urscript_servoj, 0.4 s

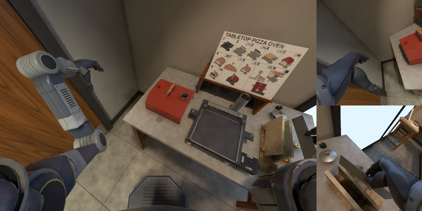R joints 82 54 -45 56 13 -72 60, 348 -754 191, 18 4 -98, -17 -98 -7, 0, tips 17 42 123, 22 54 126, 4 52 125, -12 49 121, -28 50 110. L joints 16 43 8 103 20 -102 -21, 549 293 376, 20 -3 -98, -96 17 -21, 96, tips 15 12 123, 21 -106 124, 4 -106 125, -13 -107 122, -28 -104 102. Torso joints 650. Base. Head 0 53. Camera 107 -3 762, 59 0 -80, 0 -100 0
servoj([1.4281, 0.9406, -0.7832, 0.9802, 0.2212, -1.2636, 1.0407]) # right
rq_move(255) # right
set_thumb([0.017, 0.042, 0.123]) # right
set_index([0.022, 0.054, 0.126]) # right
set_middle([0.004, 0.052, 0.125]) # right
set_ring([-0.012, 0.049, 0.121]) # right
set_little([-0.028, 0.050, 0.110]) # right
servoj([0.2752, 0.7522, 0.1332, 1.7961, 0.3448, -1.7777, -0.3721]) # left
rq_move(0) # left
set_thumb([0.015, 0.012, 0.123]) # left
set_index([0.021, -0.106, 0.124]) # left
set_middle([0.004, -0.106, 0.125]) # left
set_ring([-0.013, -0.107, 0.122]) # left
set_little([-0.028, -0.104, 0.102]) # left
set_torso([0.650])
set_base([0.000, 0.000, 0.0000])
set_head([0.0012, 0.9318])

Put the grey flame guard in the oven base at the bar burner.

servoj([1.4705, 0.8799, -0.8495, 1.2535, 0.3249, -1.3610, 0.8510]) # right
set_thumb([0.012, 0.066, 0.111]) # right
set_index([0.020, 0.036, 0.117]) # right
set_middle([0.004, 0.046, 0.122]) # right
set_ring([-0.011, 0.045, 0.120]) # right
servoj([0.2751, 0.7502, 0.1334, 1.7965, 0.3451, -1.7761, -0.3727]) # left
set_base([0.000, 0.000, 0.0002])
set_head([0.0026, 0.9310])
